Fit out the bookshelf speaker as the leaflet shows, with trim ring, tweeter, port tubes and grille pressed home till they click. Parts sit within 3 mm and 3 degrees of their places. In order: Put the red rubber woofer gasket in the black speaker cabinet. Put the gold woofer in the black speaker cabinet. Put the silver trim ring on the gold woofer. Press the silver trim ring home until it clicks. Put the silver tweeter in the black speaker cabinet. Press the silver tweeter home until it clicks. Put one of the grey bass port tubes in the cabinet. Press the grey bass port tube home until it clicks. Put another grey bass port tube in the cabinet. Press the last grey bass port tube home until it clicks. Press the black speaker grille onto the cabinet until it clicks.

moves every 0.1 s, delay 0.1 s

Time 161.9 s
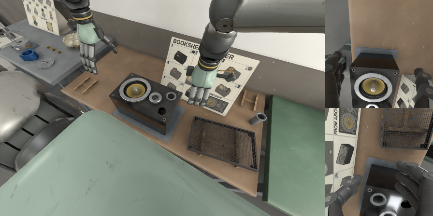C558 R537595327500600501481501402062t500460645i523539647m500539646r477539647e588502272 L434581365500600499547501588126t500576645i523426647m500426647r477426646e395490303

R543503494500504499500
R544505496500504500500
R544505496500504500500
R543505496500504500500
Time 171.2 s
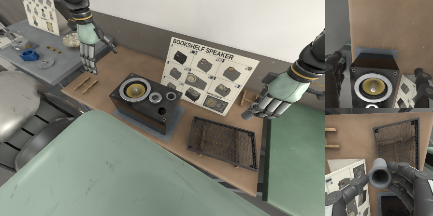C558 R583587309500600500458500409042t500472644i523523646m500532647r477523645e613497242 L434581365500600499547501588126t500576645i523426647m500426647r477426646e395491303

R461491498
R461494501
R462496502e482494518
R461498503e480495519
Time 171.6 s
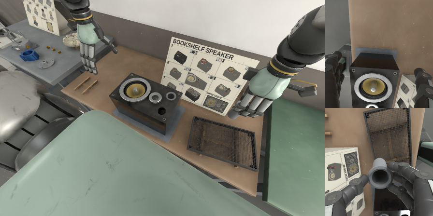C558 R566583308500600500458500409042t500472644i523523646m500532647r477523645e607494247 L434581366499600499547501588126t500576645i523426647m500426647r477426646e395491303

R460498503
R460499502
R460501502
R461501502
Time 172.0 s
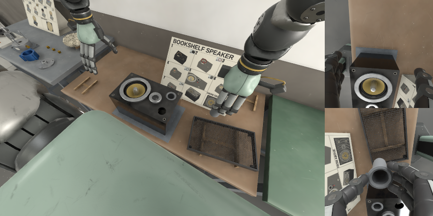C558 R548583310500600500458500409042t500472644i523523646m500532647r477523645e599492255 L434581365500600499547501588126t500576645i523426647m500426647r477426646e395490303

R461500503499500500500t500509498m500486497r500499500
R461499502
R460499501e472498516
R460499502
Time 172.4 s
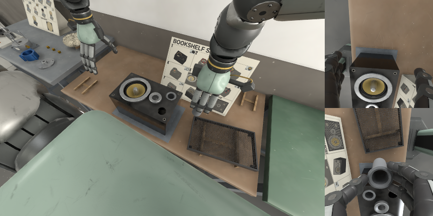C558 R531583311501600498458499409042t500472645i523523646m500532647r477523646e588493264 L434581365499600499547501588126t500576645i523426647m500426647r477426646e395490303

R460499504
R461500504
R463500503
R467501503
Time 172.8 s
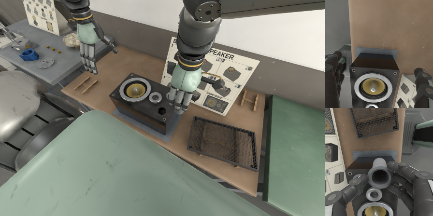C558 R513583314501600498458499409042t500472645i523523646m500532647r477523646e574492271 L434581365499600499547501588126t500576645i523426647m500426647r477426646e395490303

R471501503501500501500
R477503502
R484505501
R490506500
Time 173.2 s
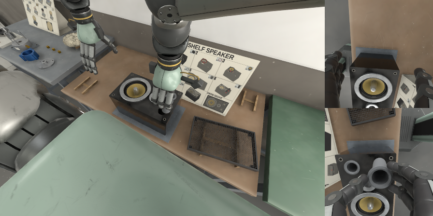C558 R501585315500600499458499409042t500472645i523523646m500532647r477523646e563494275 L434581365500600499547501588126t500576645i523426647m500426647r477426646e395490303

R494506499
R497504499
R499502499
R500500498
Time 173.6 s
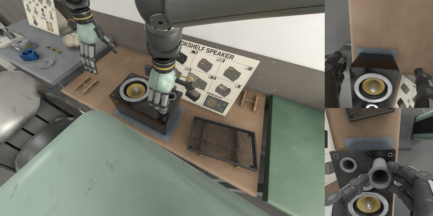C558 R499587316500600499458499409042t500472645i523523646m500532647r477523646e561496276 L434581365500600499547501588126t500576645i523426647m500426647r477426646e395490303

hold
hold
hold
R500499499
R499499500
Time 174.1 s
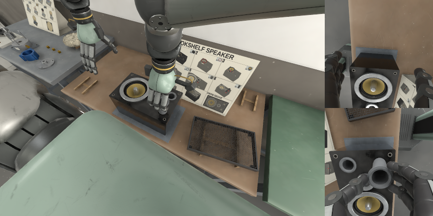C558 R499587316500600499458499409042t500472645i523523646m500532647r477523646e561496277 L434581365500600499547501588126t500576645i523426647m500426647r477426646e395490303

R499500500
R499500499
R499501499
hold
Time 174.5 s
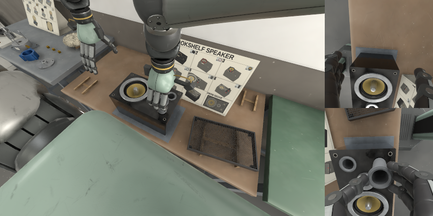C558 R498588316500600499458499409042t500472645i523523646m500532647r477523646e560496277 L434581365500600499547501588126t500576645i523426647m500426647r477426646e395490303

R500501498
R500501498
R500502499
R500502499
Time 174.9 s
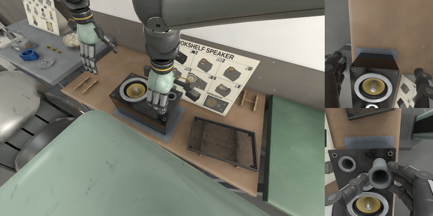C558 R498588316500600499458499409042t500472645i523523646m500532647r477523646e560496277 L434581365500600499547501588126t500576645i523426647m500426647r477426646e395490303

R500502498
R500502498
R500503499
R500503499
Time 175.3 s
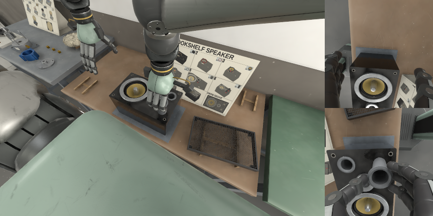C558 R498590316500600499458499409042t500472645i523523646m500532647r477523646e560497278 L434581365500600499547501588126t500576645i523426647m500426647r477426646e395490303

R500502499
R500502498
R500503498i500497499
R500505498
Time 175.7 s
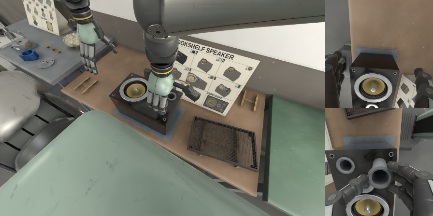C558 R498591316500600499458499409042t500472645i523523646m500532647r477523646e560498278 L434581365500600499547501588126t500576645i523426647m500426647r477426646e395490303

R500505498
R501505498e497500501
R501505498
R501505498
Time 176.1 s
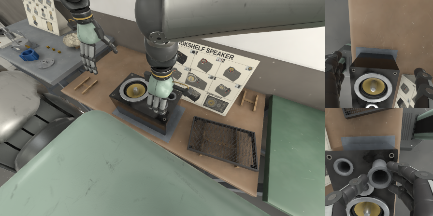C558 R498594316500600499458499409042t500472645i523523645m500532647r477523646e560499279 L434581365500600499547501588126t500576645i523426647m500426647r477426646e395490303

R501505498
R501505499
R501505499
R500505498
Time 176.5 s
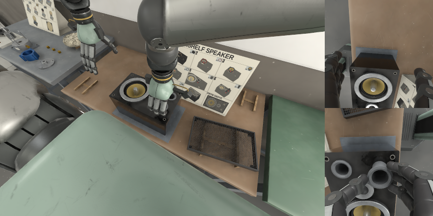C558 R498597316500600499458499409042t500472645i523523645m500532647r477523646e560500280 L434581365500600499547501588126t500576645i523426647m500426647r477426646e395490303

R500505498
R500505499
R500505499
R500505498
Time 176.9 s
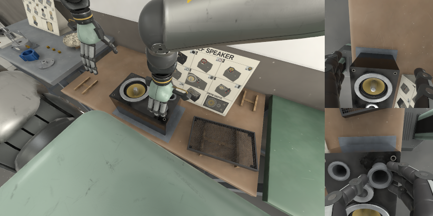C558 R498599316500600499458499409042t500472645i523523645m500532647r477523646e560502281 L434581365500600499547501588126t500576645i523426647m500426647r477426646e395490303

R500505498
R501505498
R501504498
R501503499
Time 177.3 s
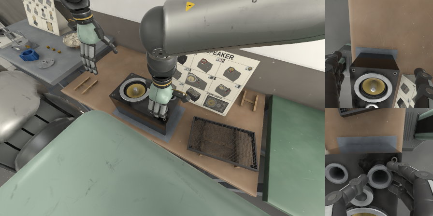C558 R498602316500600499458499409042t500472645i523523645m500532647r477523646e560503282 L434581365500600499547501588126t500576645i523426647m500426647r477426646e395490303

R500503499
R500502499
R500501499
R500500499
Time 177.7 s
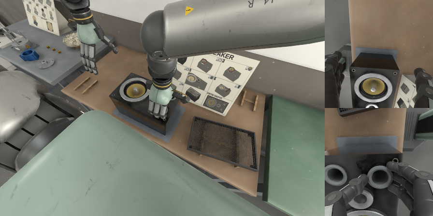C558 R498603316500600499458499409042t500472645i523523645m500532647r477523646e560504282 L434581365500600499547501588126t500576645i523426647m500426647r477426646e395490303

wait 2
R500500498t500505499i500499499m500493498
Rt500499500i500499500m500499500r500499500
R501500499i500501500m500501500r500501500
hold
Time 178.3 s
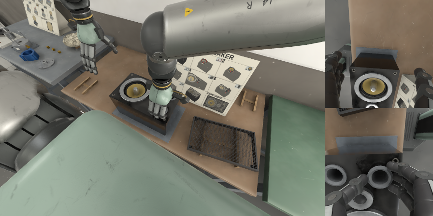C558 R498603316500600499458499409043t500471645i523523645m500532647r477523646e560504282 L434581365500600499547501588126t500576645i523426647m500426647r477426646e395490303

Rt500499500i500502500m500501500r500502500
Ri500502500m500501500r500502500
Rt500495500i500506500m500505500r500506500
Rt500495500i500508501m500505500r500508501
